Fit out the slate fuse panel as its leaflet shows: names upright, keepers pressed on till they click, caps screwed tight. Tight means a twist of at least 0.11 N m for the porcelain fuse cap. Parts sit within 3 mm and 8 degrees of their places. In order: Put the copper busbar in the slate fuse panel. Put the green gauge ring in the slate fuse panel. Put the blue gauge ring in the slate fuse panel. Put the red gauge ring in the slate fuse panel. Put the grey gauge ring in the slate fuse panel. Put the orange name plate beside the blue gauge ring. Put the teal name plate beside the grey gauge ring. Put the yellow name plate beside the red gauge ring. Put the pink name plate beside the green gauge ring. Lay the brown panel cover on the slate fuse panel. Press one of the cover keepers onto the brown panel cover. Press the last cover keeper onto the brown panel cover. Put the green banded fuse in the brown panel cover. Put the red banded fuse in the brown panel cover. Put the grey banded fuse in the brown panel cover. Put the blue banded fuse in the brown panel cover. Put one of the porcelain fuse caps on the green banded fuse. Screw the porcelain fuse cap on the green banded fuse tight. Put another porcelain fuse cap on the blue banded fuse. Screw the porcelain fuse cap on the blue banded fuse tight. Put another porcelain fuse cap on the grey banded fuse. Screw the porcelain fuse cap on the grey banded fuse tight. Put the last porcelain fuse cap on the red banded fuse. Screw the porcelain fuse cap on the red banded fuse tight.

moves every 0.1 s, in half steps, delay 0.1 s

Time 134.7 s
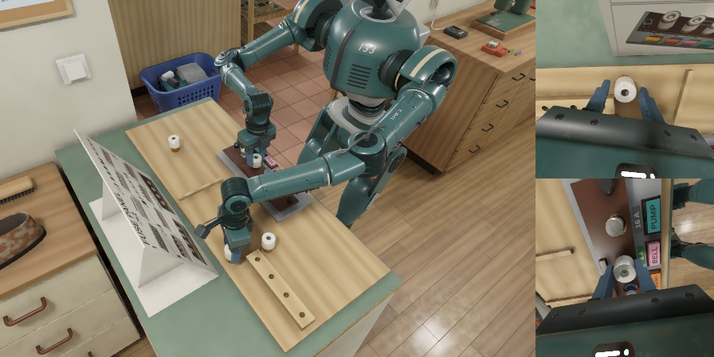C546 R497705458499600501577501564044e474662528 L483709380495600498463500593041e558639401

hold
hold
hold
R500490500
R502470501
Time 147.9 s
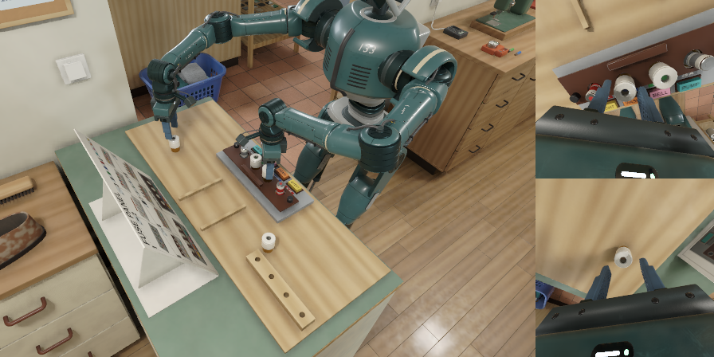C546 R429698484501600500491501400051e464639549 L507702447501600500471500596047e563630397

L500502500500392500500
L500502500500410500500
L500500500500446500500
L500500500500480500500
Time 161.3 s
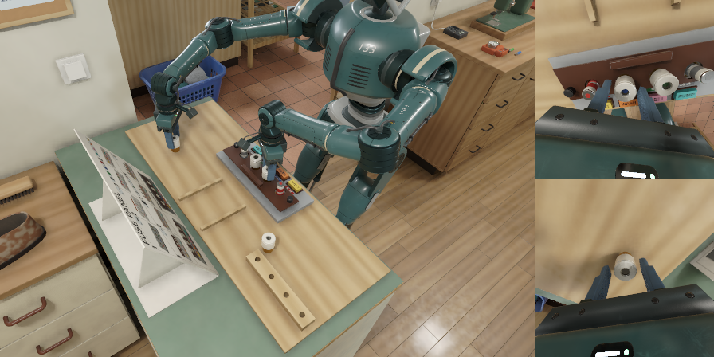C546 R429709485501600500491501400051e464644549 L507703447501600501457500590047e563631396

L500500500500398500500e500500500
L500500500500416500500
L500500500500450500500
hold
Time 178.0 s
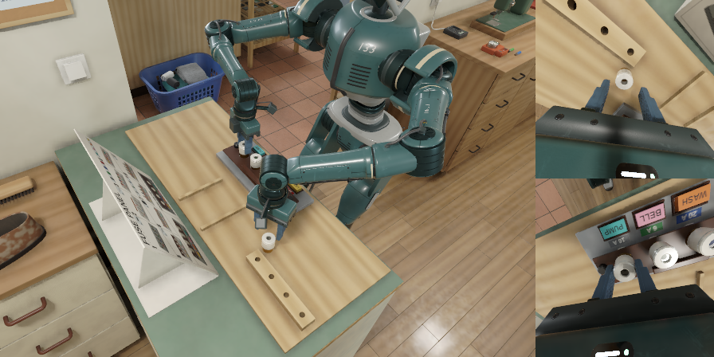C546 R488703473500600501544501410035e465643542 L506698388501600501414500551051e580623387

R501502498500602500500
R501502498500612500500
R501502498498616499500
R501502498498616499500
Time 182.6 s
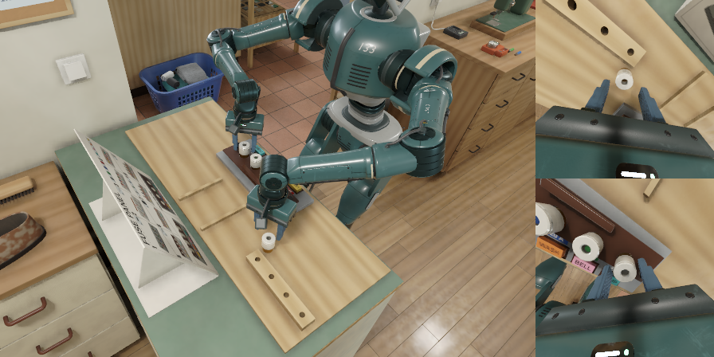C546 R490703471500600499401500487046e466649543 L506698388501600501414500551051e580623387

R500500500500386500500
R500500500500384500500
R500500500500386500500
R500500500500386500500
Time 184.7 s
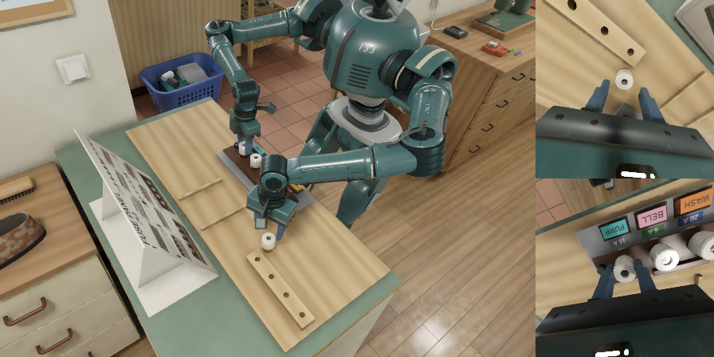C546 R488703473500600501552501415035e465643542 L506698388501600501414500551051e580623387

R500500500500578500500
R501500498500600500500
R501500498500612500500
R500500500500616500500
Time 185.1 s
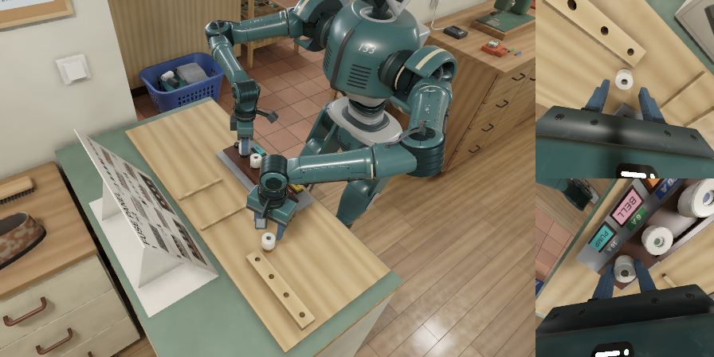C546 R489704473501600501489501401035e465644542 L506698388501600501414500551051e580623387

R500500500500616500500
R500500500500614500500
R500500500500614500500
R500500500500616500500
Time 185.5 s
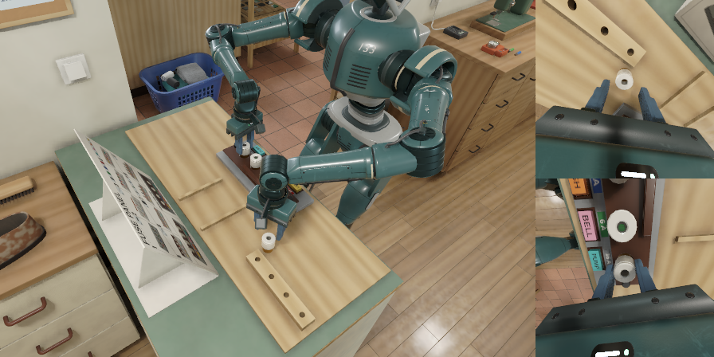C546 R490704472501600500420501440035e466647543 L506698388501600501414500551051e581623387

R500500500500616500500
R500500500500616500500
R500500500500614500500
R500500500500616500500
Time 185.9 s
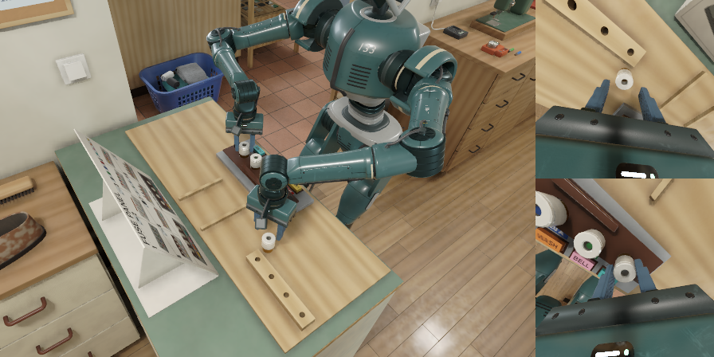C546 R490704471500600499402501519035e466651543 L506698388501600501414500551051e581623387

R500500500500614500500
R502500501500614500500
R502502501500616500500
R502502501500616500500
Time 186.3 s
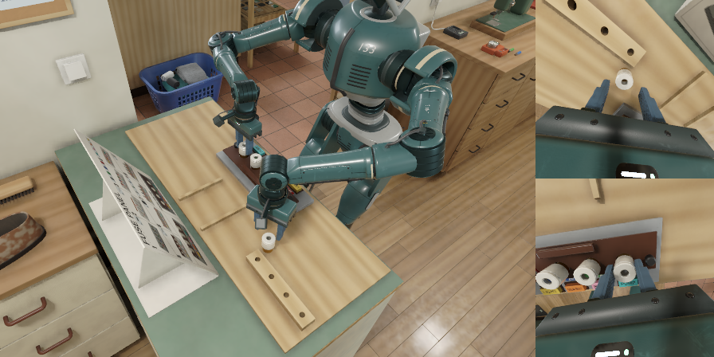C546 R489704470500600499448501585035e468654543 L506698388501600501414500551051e581623387

R503502499500614500500
R503502499500614500500
R503502499500614500500e506514499
R503502499500614500500
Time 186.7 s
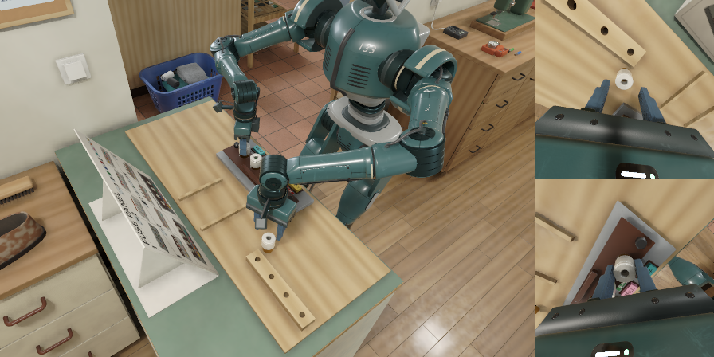C546 R488704470499600500527501596035e469658543 L506698388501600501414500551051e580623387

R501502498500608500500
R501502498500594500500
R502500497500566500500
R502500497500534500500
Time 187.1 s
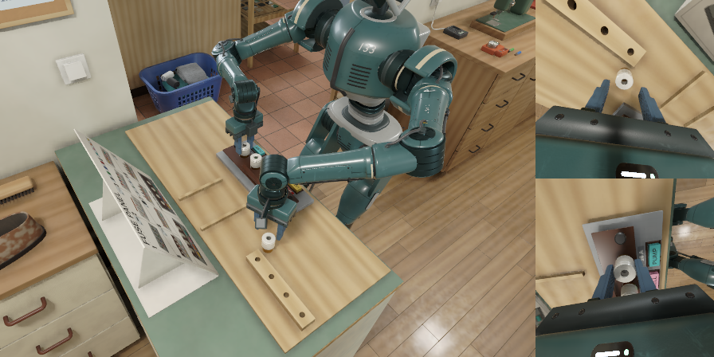C546 R487704471499600501580501560035e470661543 L506698388501600501414500551051e581623387

hold
L501500498
hold
R502500497500498500514
R502500497500498500511
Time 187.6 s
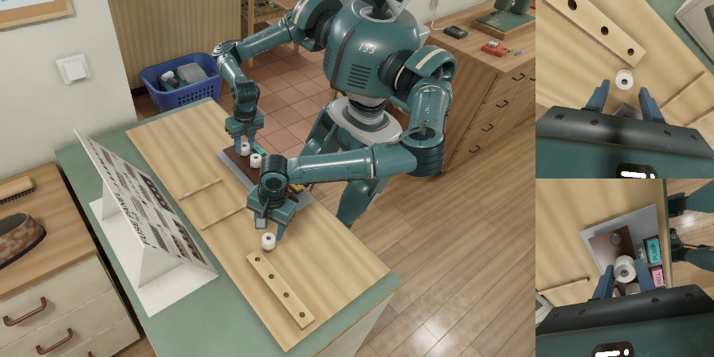C546 R487704471499600501583500556035e470662543 L506698388501600501414500551051e581623387

hold
hold
R499500502498482499500 L499508502
R499500502500452500500 L501522503
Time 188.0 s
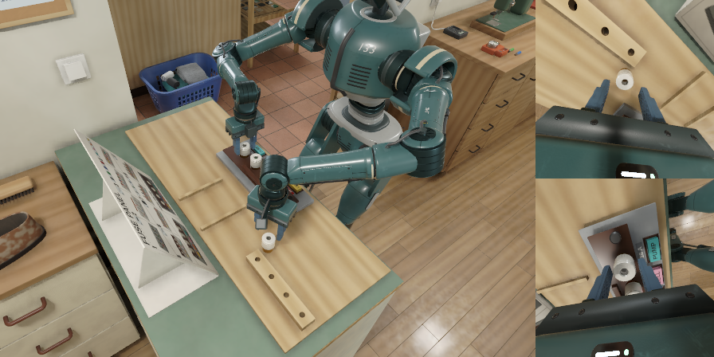C546 R487704470499600501582500557046e470661543 L506698388501600501414500551051e581623387

R500500500500422500500 L501536503
R501500498500400500500 L502544501
R500500500500388500500 L500542500
R499500502500386500500 L500532500
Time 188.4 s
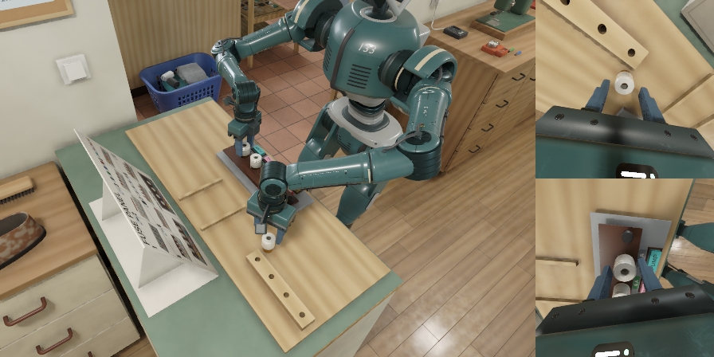C546 R488704470499600500536500593046e469658543 L506706388501600501414500551051e579627387

R499500502500384500500 L500520500
R500500500500384500500
R498500499500384500500
R500500500500386500500
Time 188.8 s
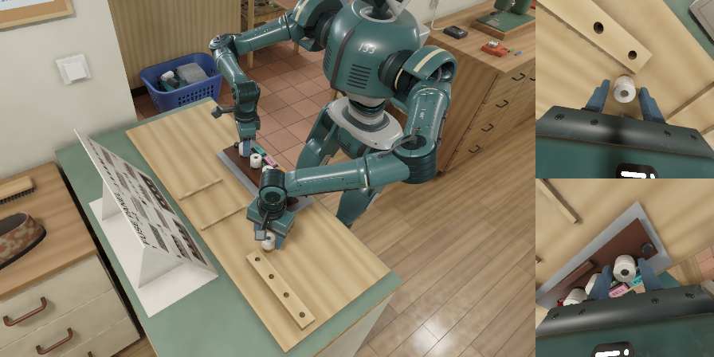C546 R489704470499600499456500590046e467654543 L506709388501600501414500551051e579629387

R500500500500384500500
R500500500500386500500
R500500500500384500500
R500498500501384498500
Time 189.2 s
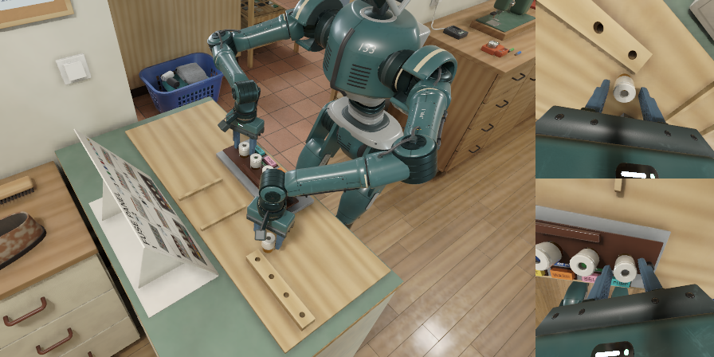C546 R490704471500600499404500529046e466651543 L506709388501600501414500551051e579629387

R500500500501384498500
R500500500498386499500
R502500501500384500500
R500498500500386500500
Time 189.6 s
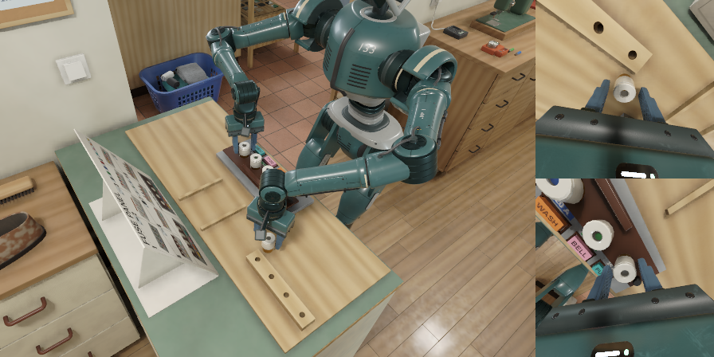C546 R490704472501600499414501449046e466648543 L506709388501600501414500551051e579629387

R500500500500384500500
R500500500500386500500
R500500500500384500500
R500500500500386500500
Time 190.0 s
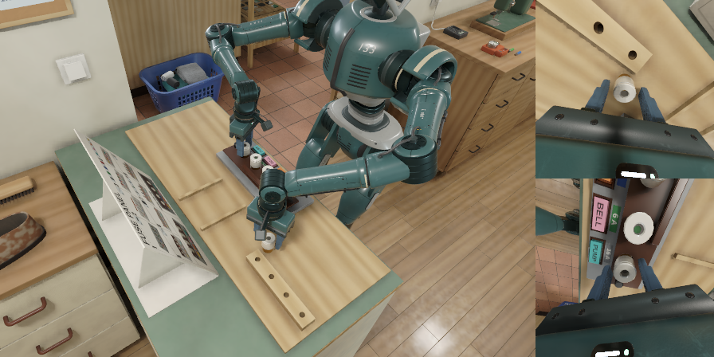C546 R489704472501600501479501402046e465645542 L506709388501600501414500551051e579629387

R500500500500390500500
R500500500500404500500
R500500500500434500500
R500500500500468500500
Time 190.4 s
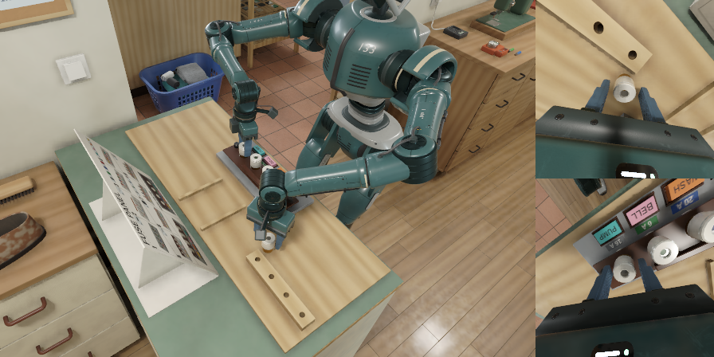C546 R488704472500600501550501413046e465643542 L506709388501600501414500551051e579629387

hold
hold
R500500500500500500484
hold
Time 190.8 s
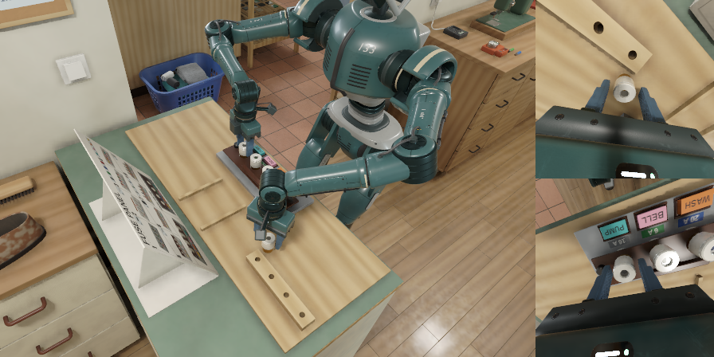C546 R488704472500600501556501417045e465643542 L506709388501600501414500551051e579629387

hold
hold
R499500497500506500500
R499500497500532500494
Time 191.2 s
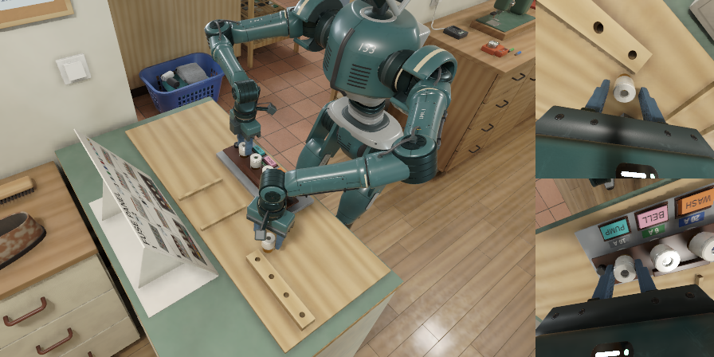C546 R488704472500600501555501417035e465643542 L506709388501600501414500551051e579629387

R499500497500564500500e500500500
R499500497500590500500
R499500497500608500500
R498500499500616500500
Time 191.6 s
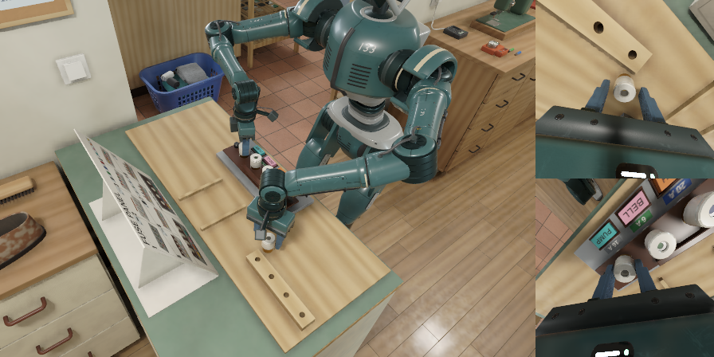C546 R489704473501600501500501400035e465644542 L506709388501600501414500551051e579628387

R498500499500616500500
R500500500500616500500
R500502500500614500500
R500502500500614500500
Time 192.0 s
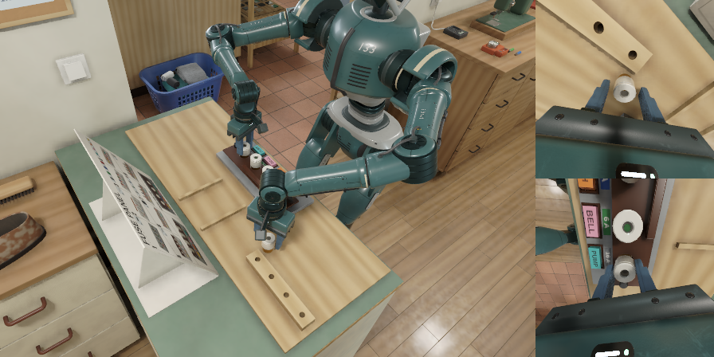C546 R490704472501600500426501432035e466647543 L506709388501600501414500551051e579628387

R499502502500614500500
R500502500500616500500
R500502500500616500500
R500502500500616500500
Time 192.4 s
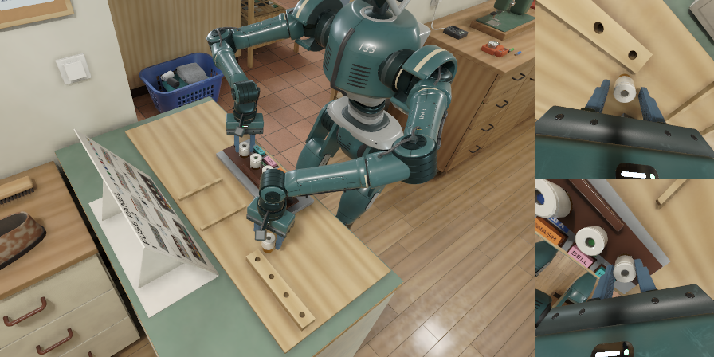C546 R490704471501600499400501508035e466651543 L506709388501600501414500551051e579628387

R500502500500614500500e502510501
R502502501500616500500
R502500501500616500500
R502500501500614500500
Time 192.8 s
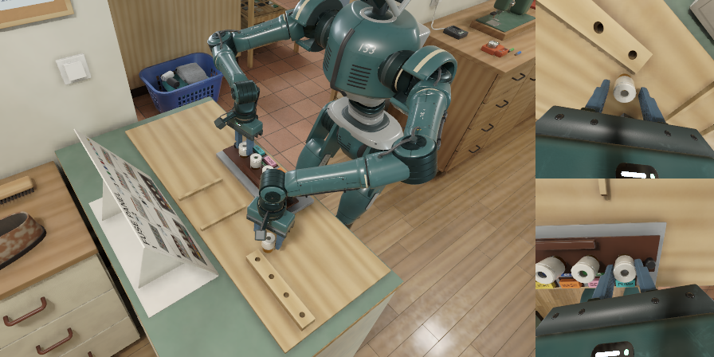C546 R489704470500600499439501579035e467653543 L506709388501600501414500551051e579629387

R503500499500614500500
R503500499500616500500
R503500499500616500500
R503500499500616500500
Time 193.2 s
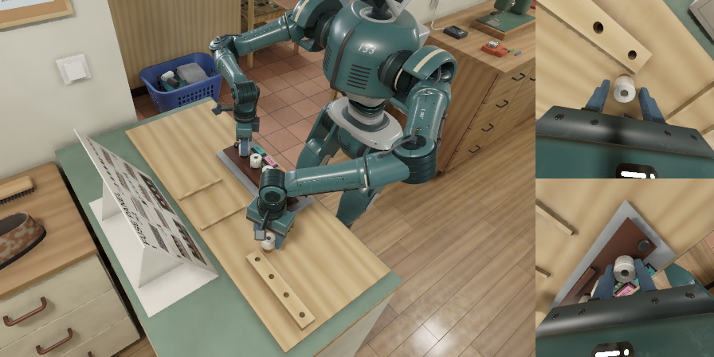C546 R488704470499600500515501599036e469657543 L506709388501600501414500551051e579629387

R500500500500614500500
R497502501500604500500
R500502500500586500500
R500502500500554500500
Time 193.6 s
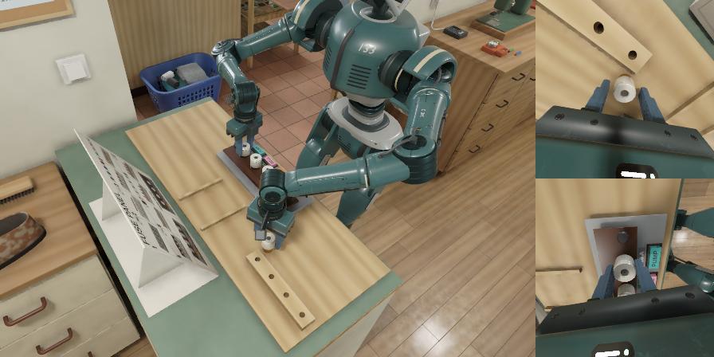C546 R487704470499600500576501564035e470661543 L506709388501600501414500551051e579629387

R500500500500522500505
R500500500500504500504
hold
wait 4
R500500500500500500514
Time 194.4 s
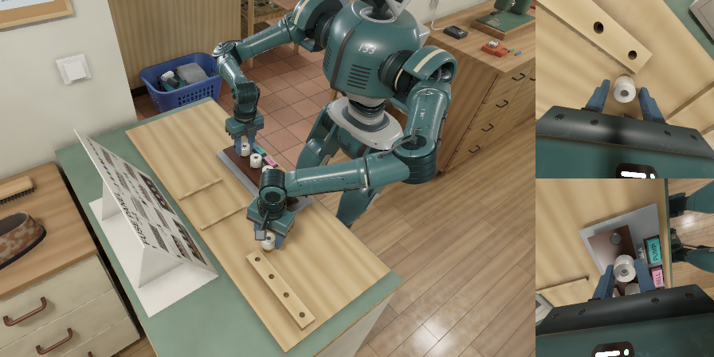C546 R487704470499600500582501557035e471662543 L506709388501600501414500551051e579629387

R500500500500500500511
hold
hold
R500500500500484500500
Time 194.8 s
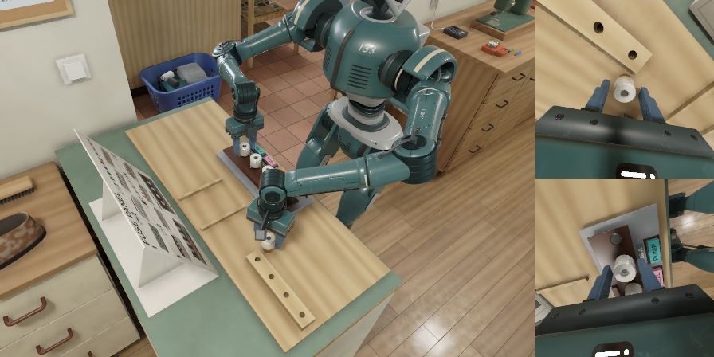C546 R487704470499600500582501557046e471662543 L506709388501600501414500551051e579629387

R500500500500458500500
R500500500500434500500
R500502500500416500500
R500502500500406500500
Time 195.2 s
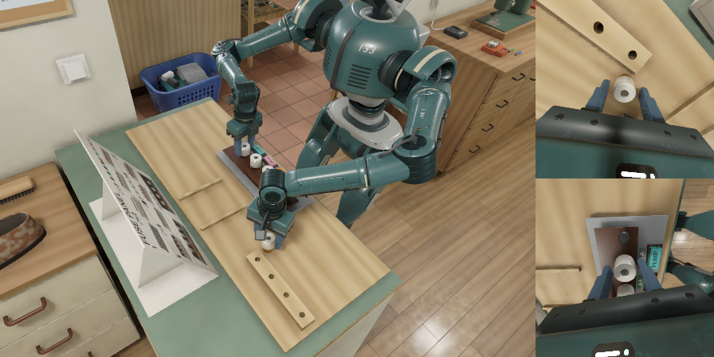C546 R488705470499600500551501586046e470660543 L506709388501600501414500551051e579629387

R500500500500402500500
R500498500500402500500
R500498500500402500500
R500500500500408500500
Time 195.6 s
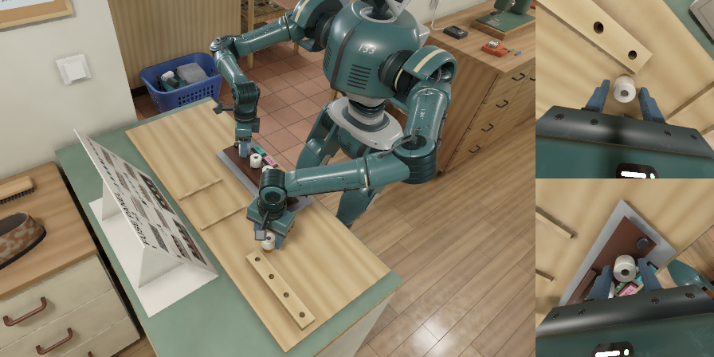C546 R489704470499600499484501599046e468656543 L506709388501600501414500551051e579629387

R500500500500420500500
R500500500500444500485
R500500500500472500500
hold
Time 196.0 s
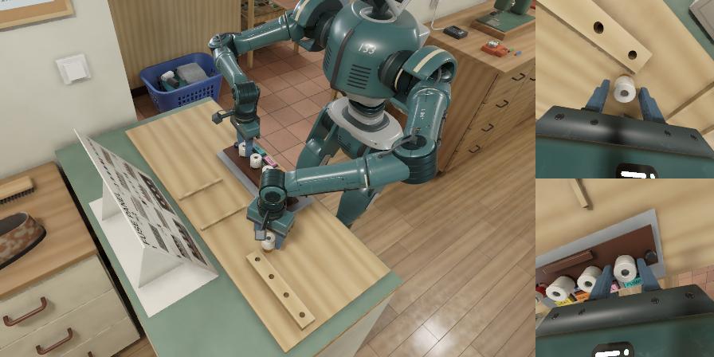C546 R489705470499600499445500584035e467654543 L506709388501600501414500551051e579629387

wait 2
R501500498500500500494
R501500498500514500500
R501500498498542499500
R501500498500570500500
